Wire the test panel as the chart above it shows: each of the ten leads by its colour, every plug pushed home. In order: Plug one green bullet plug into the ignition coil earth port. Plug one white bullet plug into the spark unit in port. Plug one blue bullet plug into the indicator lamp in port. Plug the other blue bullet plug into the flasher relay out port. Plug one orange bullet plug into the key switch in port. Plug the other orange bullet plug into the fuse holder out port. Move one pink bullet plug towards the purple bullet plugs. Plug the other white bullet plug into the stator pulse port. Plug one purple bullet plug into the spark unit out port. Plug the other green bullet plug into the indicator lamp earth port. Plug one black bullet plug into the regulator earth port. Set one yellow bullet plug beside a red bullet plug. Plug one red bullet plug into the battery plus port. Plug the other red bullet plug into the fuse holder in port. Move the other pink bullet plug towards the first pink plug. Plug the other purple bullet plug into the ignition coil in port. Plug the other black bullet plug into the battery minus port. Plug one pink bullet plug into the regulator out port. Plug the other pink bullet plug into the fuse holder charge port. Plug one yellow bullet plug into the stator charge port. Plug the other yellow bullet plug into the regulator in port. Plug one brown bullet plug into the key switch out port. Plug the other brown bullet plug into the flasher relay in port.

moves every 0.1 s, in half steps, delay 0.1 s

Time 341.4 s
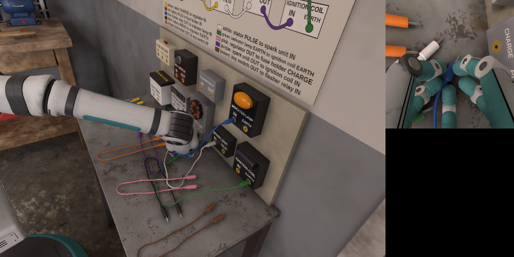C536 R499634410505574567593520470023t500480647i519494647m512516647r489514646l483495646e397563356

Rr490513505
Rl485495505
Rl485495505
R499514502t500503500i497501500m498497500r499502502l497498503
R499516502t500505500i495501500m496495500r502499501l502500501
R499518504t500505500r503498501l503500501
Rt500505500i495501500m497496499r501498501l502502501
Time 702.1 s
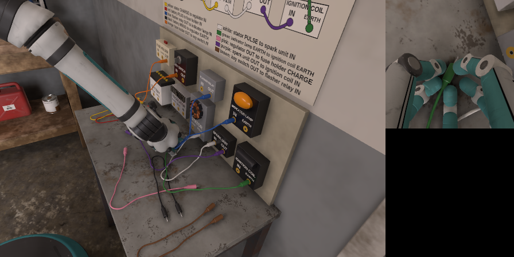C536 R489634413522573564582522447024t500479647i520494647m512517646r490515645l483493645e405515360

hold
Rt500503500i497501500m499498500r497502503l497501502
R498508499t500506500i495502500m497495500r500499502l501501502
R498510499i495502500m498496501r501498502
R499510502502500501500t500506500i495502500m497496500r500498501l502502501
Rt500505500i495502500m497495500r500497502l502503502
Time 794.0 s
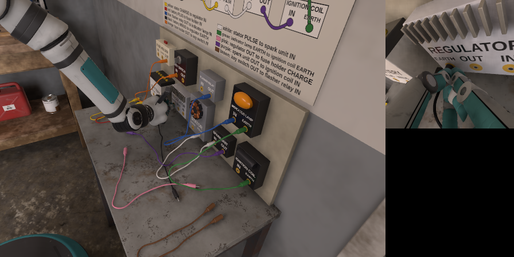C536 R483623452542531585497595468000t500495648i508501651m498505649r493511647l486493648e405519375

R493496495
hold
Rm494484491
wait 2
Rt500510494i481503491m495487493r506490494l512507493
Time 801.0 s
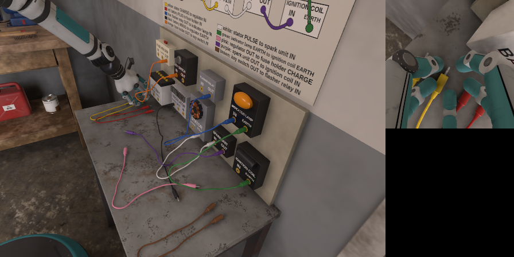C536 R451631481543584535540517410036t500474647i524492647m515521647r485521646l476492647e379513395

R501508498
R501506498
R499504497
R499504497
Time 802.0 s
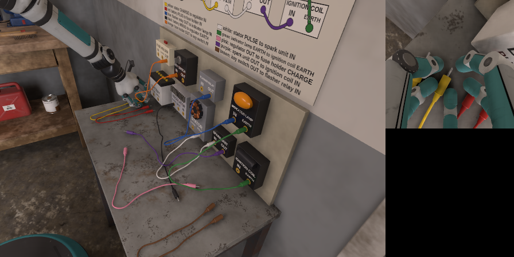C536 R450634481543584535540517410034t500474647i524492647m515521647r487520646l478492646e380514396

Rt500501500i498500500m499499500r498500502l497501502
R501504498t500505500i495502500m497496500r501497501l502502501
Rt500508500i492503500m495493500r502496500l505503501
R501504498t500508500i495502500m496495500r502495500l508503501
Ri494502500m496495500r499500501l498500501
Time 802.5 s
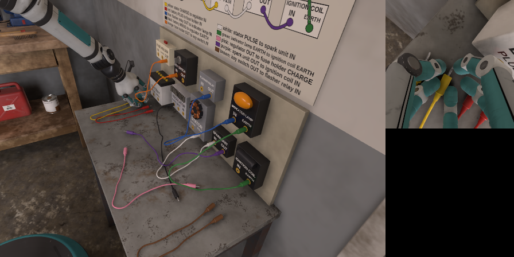C536 R450634481543584535540517410024t500480647i519494647m512516647r490517646l482493646e380514396

Rt500501500i498501499m498498499r499498500l500501500
Rt500502498i494502496m496495496r501495497l504503497
Rt500505496i491503494m494492494r504491495l509505495
Rt500507496i490503494m494492494r505490494l510506494
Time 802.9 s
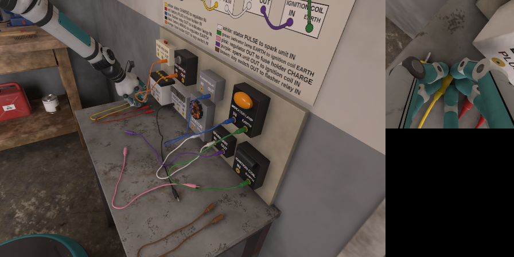C536 R450634481543584535540517410015t500484646i513496645m508511645r492515646l485493646e380514396

Rr504490495
hold
Rl507506496
hold
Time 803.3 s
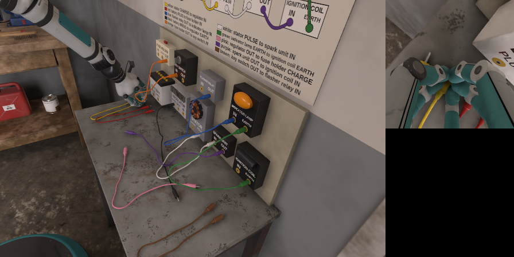C536 R450634481543584535540517410009t500488644i509497643m505509643r494514644l487493644e380514396

hold
R499496497
R499492497t500502500i497501499m499497499r501492497l505505497
R497486497499500502500t500502499i496502498m498497498r502492496l506505496
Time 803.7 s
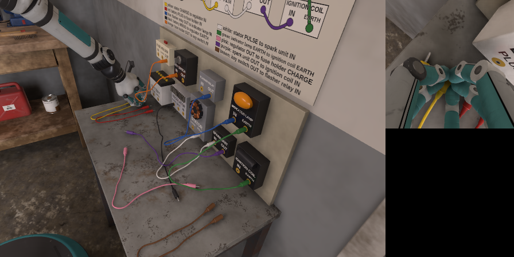C536 R450634481543584535540517410009t500488644i509497643m505509643r494514645l488493645e380514396

R492482493m498496498r502491496l507506496
R488478487t500504498i494502497m497495497r503490495l508506495
R482478479
R478476473503500499500
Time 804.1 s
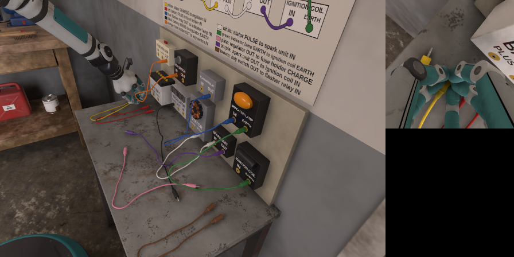C536 R448630480542584534540517410009t500488644i509497643m505508643r494514645l488493645e378512394

R473478469
R475482468501502498500
R481488465501504498500
R485494460
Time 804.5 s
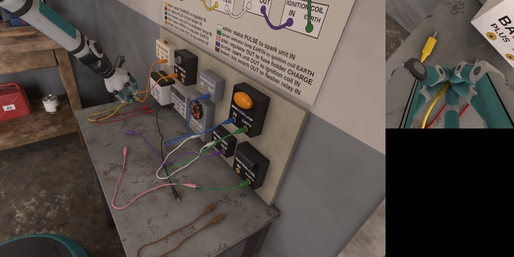C536 R443626473544583535540517410009t500488644i509497643m505508643r494514645l488493645e374507388

R486500457500504500500
R487502455501506498500
R488502455503506499500
R493510459500506500500
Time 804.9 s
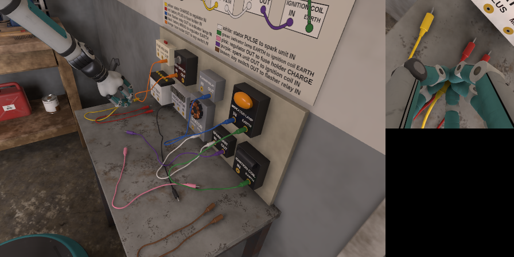C536 R440626464546582534537518409009t500488644i509497643m505508643r494514645l488493645e371503383

R500520464499506502500
R503528474499506504500
R505530481497506503500
R502524490
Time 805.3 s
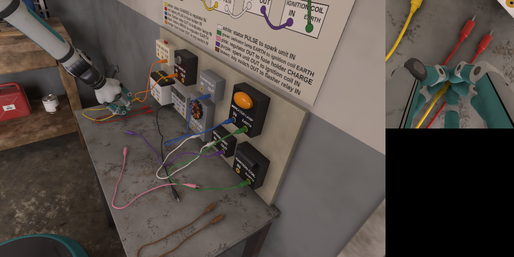C536 R440631458546583532532518407009t500488644i509497643m505508643r494514645l488493645e371503382

R499516496499500502500
R499508497
hold
Rt500504498m497495497
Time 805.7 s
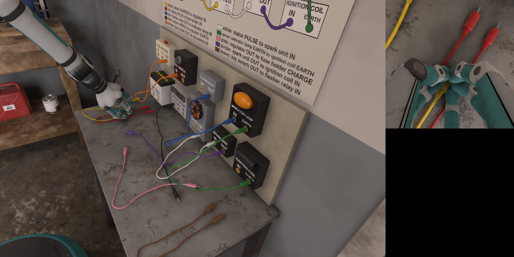C536 R440635457545584531531517407009t500488644i509497643m505508643r494514645l488493645e373505384

hold
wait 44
R501496496
R501494496t500501500i499501500m500499500r501494498l504505498
R499492497t500493501i508498502m505506502r496500500l495502500
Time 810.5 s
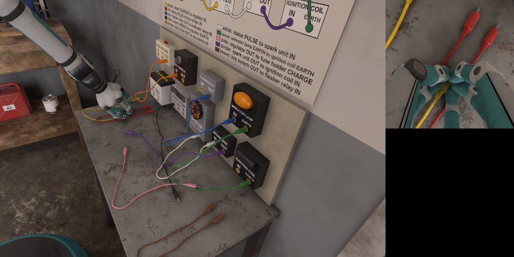C536 R440634457545584531532517407009t500488644i509497643m505508643r494514645l488493645e373504384

R499490497t500494502i508498503m505506503r495501502l495502502
R499486497t500492502i510497503m506508503r493503502l492501502
R501484498t500496501i505498502m503504502r495501501l495501501
R501482498t500495501i506498501m504505501r494504500l493500500
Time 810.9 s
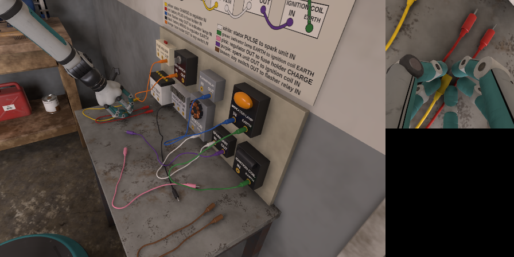C536 R440632457545584531532517407024t500480646i518494646m511515646r489517647l481493647e372504383

R503480499t500496500r495503500l494500500
R509480505501500496500r497503500l497500500
R518484515505500493500t500499500r501500500l500499500
R522488521505500491500t500498500i503499500m502502500r501501500l500499500
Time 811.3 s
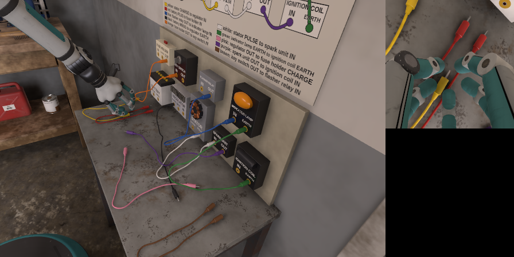C536 R442628458546583531532517407033t500476647i522493647m514519647r484520647l475493647e371503381

R526490522505500491500
R526486522508500490500m501502500
R526488522508500490500
R524490521507500492500
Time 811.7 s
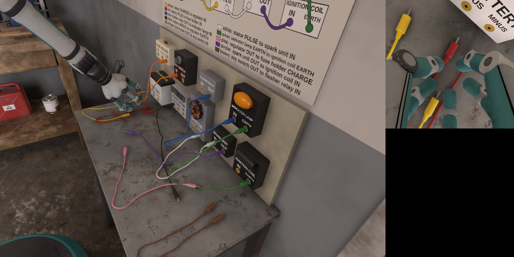C536 R447626464552578535533519408036t500474647i525492647m515521647r485521647l475492647e373504384

R523490519505500491500
R519492513505500493500
R511494510504500495500
R505494504
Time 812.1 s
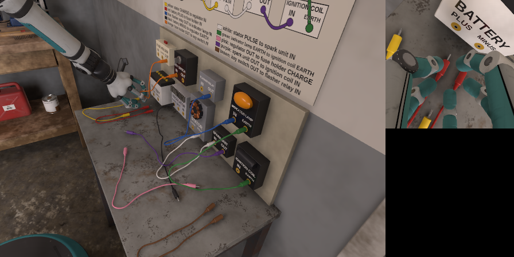C536 R452625468556574538534521408036t500474647i525492647m515521647r485521647l475492647e374506386

hold
hold
hold
R501500498t500502500i498501500m499498500r501498500l503501500
R503504499t500503500i497501500
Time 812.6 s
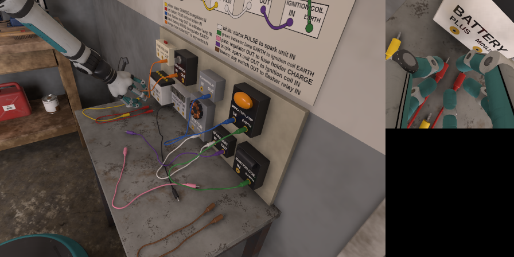C536 R452624468557573538534521408036t500474647i525492647m515521647r485521647l475492647e375506386

R503506499t500504499i494502498m497495498r504495498l506502498
R503508499500502500500t500501500i498501500m499499500r501498500l502500500
R502510501t500501499i498501499m499499499r501498499l502500499
R502510501500502500500t500504499i495502498m497496498r503496498l505502498
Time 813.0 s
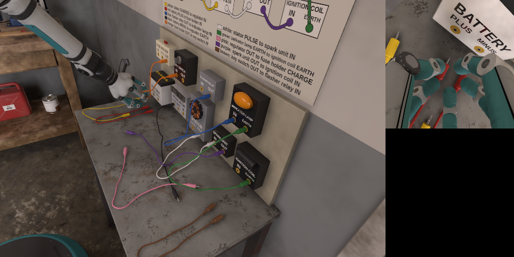C536 R453626469557573537534521408029t500477646i521493646m513518646r487517646l480493646e375507388

R502508501t500501500i499500500m499499500r501500500l501500500
R502508501502502501500i498501499m499499500r501498499l502501499
R503508499i502499501m502502501r499502501l498499501
R503510499t500501500i499500500m500500501r500499500l501500500
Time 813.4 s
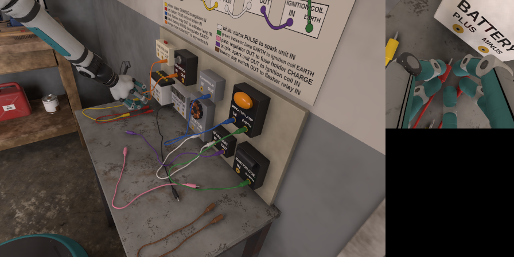C536 R453629469557573537532521408025t500479646i518494645m512517646r489516645l482494645e376508389

R503510499t500504498i495501498m497496498r503496498l505502498
R501508498t500507496i490503495m494492495r506492495l509503495
R501508498t500499501i502499501m501501501r499502501l497499501
R501508498
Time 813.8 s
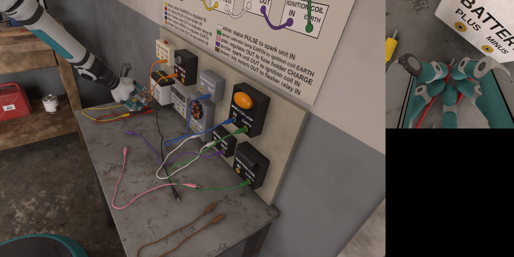C536 R454631470557573537532521408014t500484644i513496643m509512643r492511643l487496643e378510391

R501508498
R499506497m501502501
R499506497
R499506496
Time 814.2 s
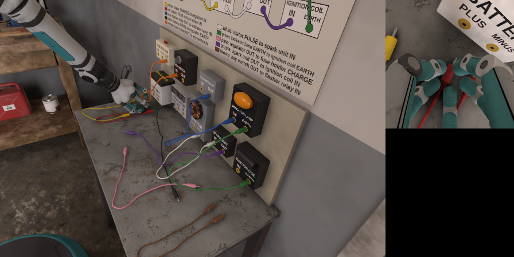C536 R454633470557573537532521408025t500480646i519493646m512517647r488516646l481494646e378511392

R499506496l499500501
R501506498r498501501
R501508498r497502502l497501502
R501508498r496502502l495501502
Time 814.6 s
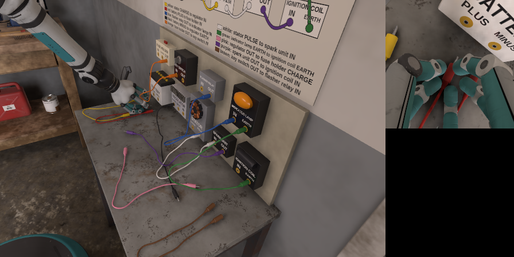C536 R454634470557573537532521408024t500479647i519493646m512517647r491515645l484493645e379511392

R503508499r495503503
R503508499r493504503l493501503
Rr492504504l492501504
Rl491502504
Rr491505504l490502504
Rt500502500i499501500m499499500r494502503l495502503
R503512499t500505500i496502500m497496500r499498502l500502502
Rt500505500l501502502
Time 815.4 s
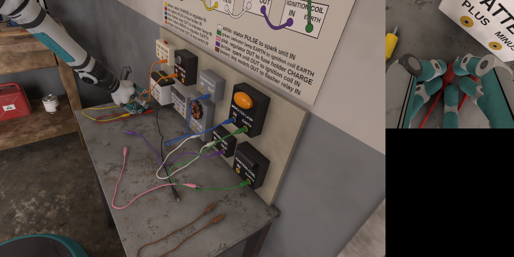C536 R453634470557573537532521408022t500480647i519494646m512517647r492515645l485493645e379511392

R503510499t500505500i496501500m497496500r499498502l501503501
Rt500505500i496501500m497496500r499498502l501503502
Ri496501500m497496500r498498502
Rt500502499i499500500m498498499r497500501l498502501
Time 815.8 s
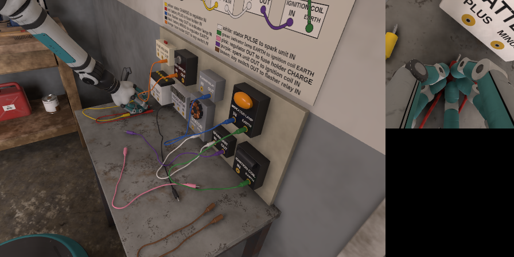C536 R454635470557573537532521408012t500486647i514495647m509512647r496511645l490494646e379511393

Rt500506497i494502497m495493496r500495498l503504498
Rt500510495i490503494m492490493r503491495l508505495
Rt500511494i489504493m491489492r504489494l510506494
Rt500510495i491503495
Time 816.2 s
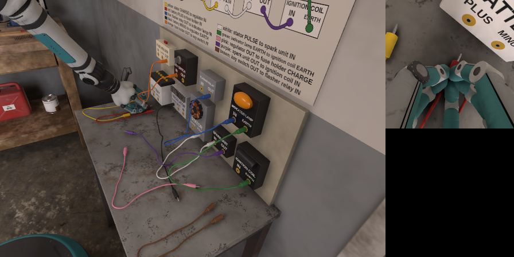C536 R454635470557573537532521408007t500488647i509497644m508509646r496510645l491495645e379512393

Rt500509495
hold
R501500498
hold
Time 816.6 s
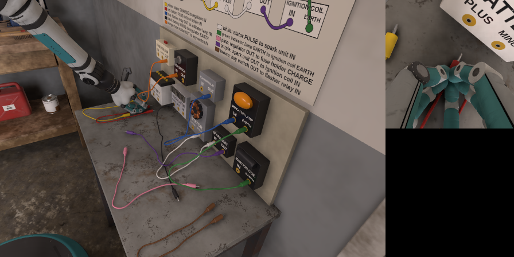C536 R454635470557573537532521408007t500488646i509497644m508509646r497510645l492495645e379512393

R501498498
R501496498
R501494498
R499490497t500507496i495502497m493493495r503492496l507504496
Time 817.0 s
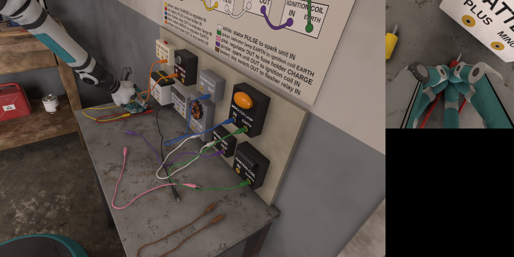C536 R454635470557573537532521408007t500488646i508497644m508509646r496510645l491495645e379511393

R497488497t500508496i493503496m492491494r504491495l509505495
R494486498t500509495m492491493r504490494l509505494
R496486499l510505494
R496488499i492503495
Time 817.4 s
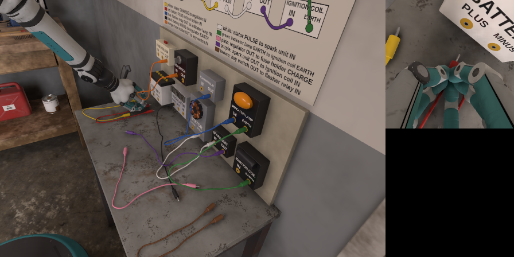C536 R453633470557573537532521408007t500489646i508497644m507509646r496510645l491496645e378510392

R497490497
R497492497
hold
hold
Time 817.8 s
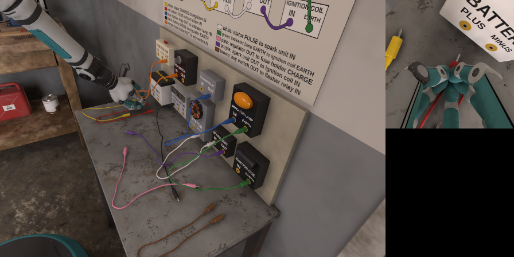C536 R452631470557573537532521408006t500489646i508497644m507509646r496510645l491496645e377509391

hold
hold
R501498498
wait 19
R499494502501502498500
R498490506
R495488507501502498500
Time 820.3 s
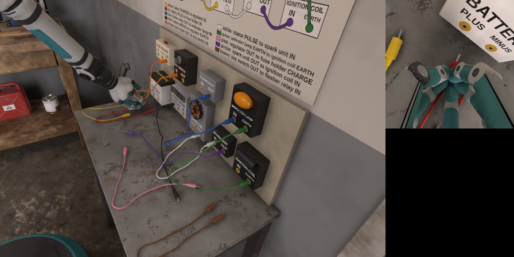C536 R452631470558573537532521408006t500489646i508497644m507509646r496510645l491496645e377509391

R494484511501504498500
R493482512501504498500
R493484512501504496500
R496484511503504497500
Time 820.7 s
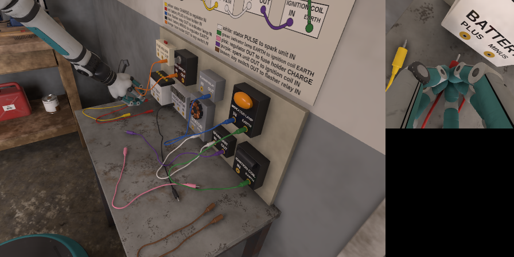C536 R451628473560572536530521407006t500489646i508497644m507509646r496510645l491496645e375509391

R500486513503504499500
R507490511
R510498508
R511498504
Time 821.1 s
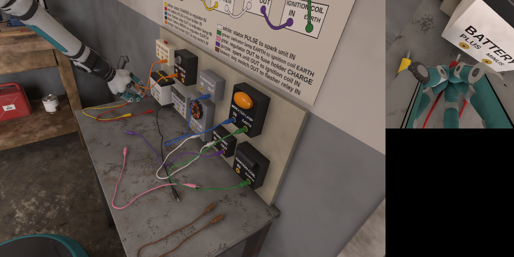C536 R451625476562571535528522406006t500489646i508497644m507509646r496510645l491496645e374509393

R510498502
hold
R501498498
hold
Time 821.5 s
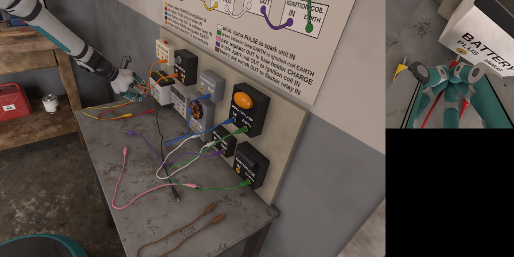C536 R453626477562571535528522406006t500489646i508497644m507509646r496510645l491496645e375510393

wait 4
R501496498
R503496499
R503496499
hold
hold
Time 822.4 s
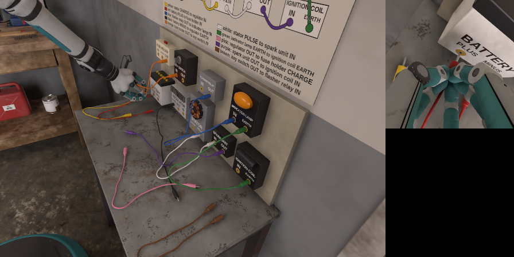C536 R454625477562571535528522406006t500489646i508497644m507509646r496510645l491496645e375510393

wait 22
R501496498
hold
R503496499
R503498499
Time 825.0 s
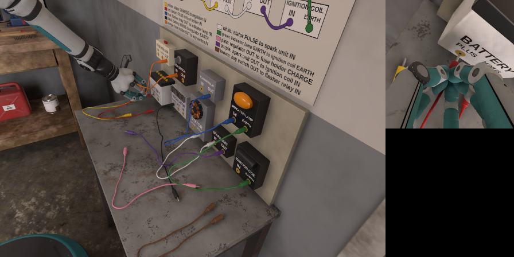C536 R454625477562571535528522406006t500489646i508497644m507509646r496510645l491496645e375510393

R503500499
hold
R501498498
R503498499
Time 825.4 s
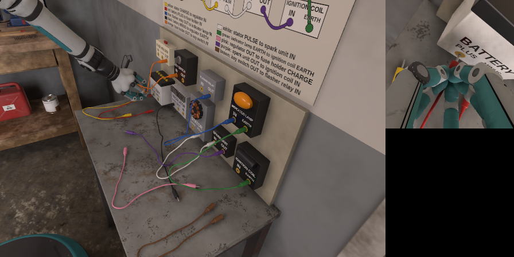C536 R454625478562571535528522406006t500489646i508497644m507509646r496510645l491496645e376510393

hold
R501498498
hold
hold
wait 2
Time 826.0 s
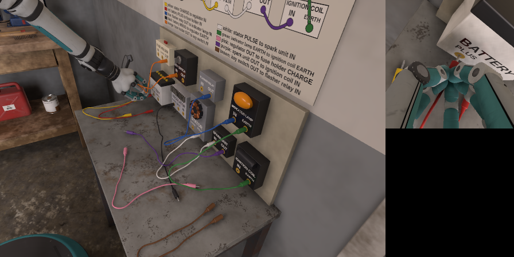C536 R454625478562571535528522406006t500489646i508497644m507509646r496510645l491496645e376511394

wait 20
R501498498
R504498499
R506496500
R506496502
R506496502
R506498500
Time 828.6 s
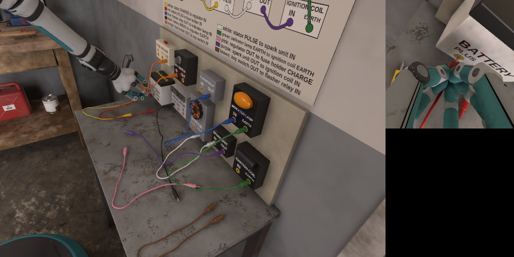C536 R455625478561571535528522406006t500489646i508497644m507509646r495510645l491496646e376511394

R506498500
hold
hold
hold
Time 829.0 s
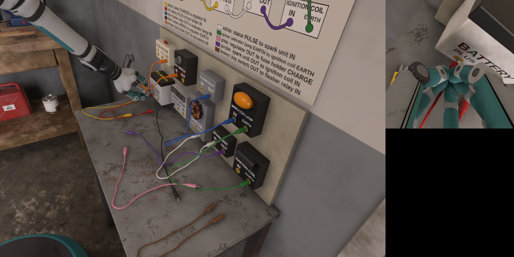C536 R456625479561571535528522406007t500489646i508497644m507509646r495510645l491496646e377511394

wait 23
R501496498
R499496496i493503496
R498498495t500505497i496502498m495494496r502493496l506503496
R498498495501500498500t500499499i503499501m500501499r498499499l498501499
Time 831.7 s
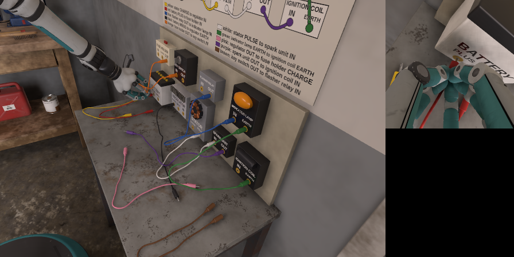C536 R456625478562571535528522406007t500489646i508497644m507509646r495510645l491496646e376511394

R499500496503500492500t500495500i508498502m503505500r495504501l493499501
R499502496506498489500t500495500m503505500r494504501l493499501
R499504496509498488500r495504501l494499501
R501502496509498488500r496503501l495500501
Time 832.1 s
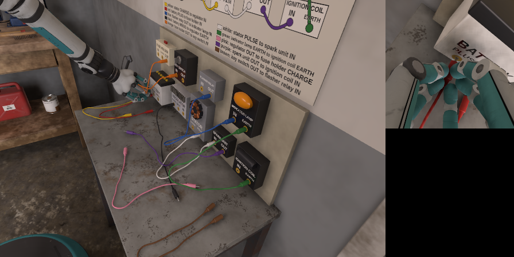C536 R456625478565566537530523407017t500483646i515495646m510513646r491513646l485494646e376511394

R501502498507498488500r499501500
R501500498507498488500l500501500
R501500498505500491500r501499500l501500500
R501498498503500497500
